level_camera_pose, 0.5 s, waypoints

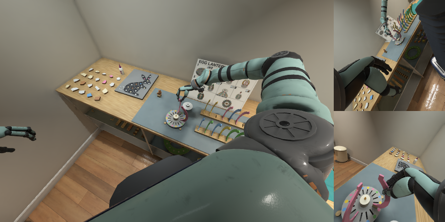R 87 538 461, -22 90 -37, -89 -3 46, 1, tips 12 34 105, 18 47 106, 3 48 105. L -496 376 126, 1 100 1, -71 2 -71, 46, tips 12 -10 104, 18 -69 106, 3 -69 106. Base. Head -25 55. Camera 710, 0 82 57, 100 0 0
R522634365478590463411497546001t500500500i500500500m500500500 L376594282501600501429502429046t500500500i500500500m500500500 B500500500 E500500

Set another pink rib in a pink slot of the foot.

R522636365478590463411497546000t500504499i500497500m500499500
